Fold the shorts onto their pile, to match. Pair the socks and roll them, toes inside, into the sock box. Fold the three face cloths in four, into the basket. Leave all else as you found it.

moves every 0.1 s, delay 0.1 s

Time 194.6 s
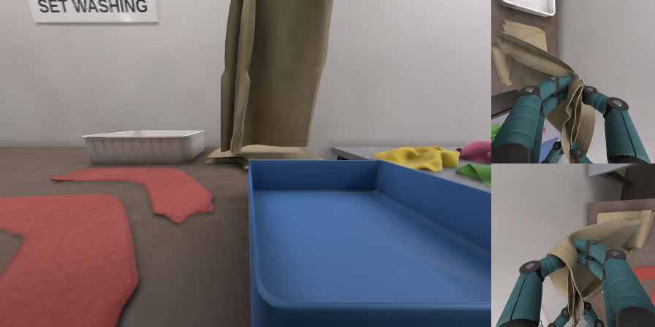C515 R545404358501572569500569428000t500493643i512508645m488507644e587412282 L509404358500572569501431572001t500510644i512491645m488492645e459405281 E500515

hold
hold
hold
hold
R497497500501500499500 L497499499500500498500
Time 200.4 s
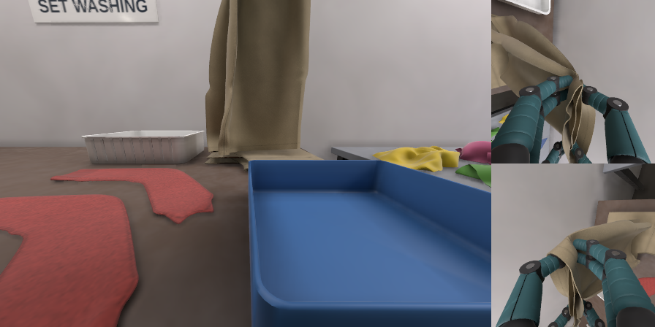C515 R535408370504568574509573432000t500493643i512508645m488507644e578414287 L499411369504567574491427567001t500510644i512491645m488492645e444409288 E500515

R505511510502500502500 L505508509502500502500
R506512511502500502500 L505509511502499502500
R506512512502499502500 L506510513503499501500
R506513514502499502500 L506511513503500501500
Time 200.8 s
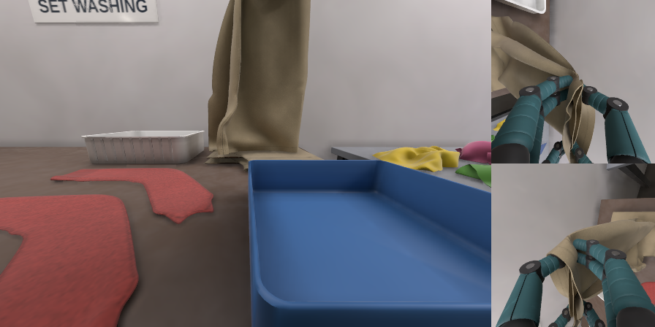C515 R538413375501565576507575435000t500493643i512508645m488507644e582418289 L502415374501565576493424565001t500510644i512491645m488492645e448412290 E500515

R505512513503500501500 L505510512503500502500
R505511512503500501500 L505509511
R504508509502499502500 L504507509502500501500
R503506506502499502500 L502504506503499501500
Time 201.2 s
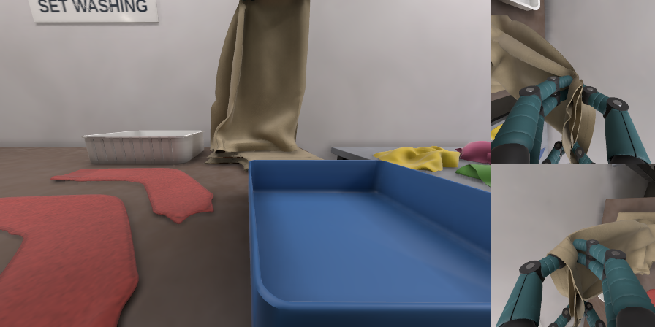C515 R540418380499563578506578437000t500493643i512508645m488507644e585422290 L504419379500563578494422563001t500510644i512491645m488492645e450414291 E500515

L501502502
hold
hold
R500500500
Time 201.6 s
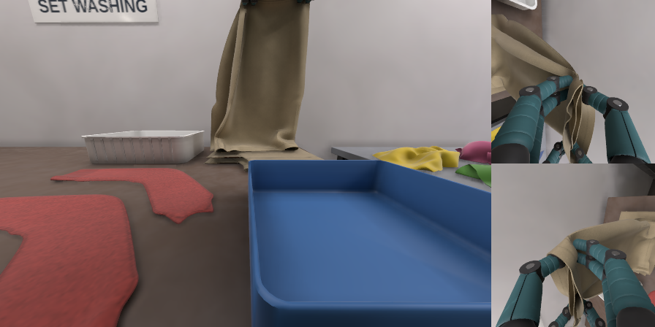C515 R540419381498562579506579439000t500493643i512508645m488507644e586422290 L504420379499561579494421561001t500510644i512491645m488492645e450415291 E500515

hold
hold
hold
hold
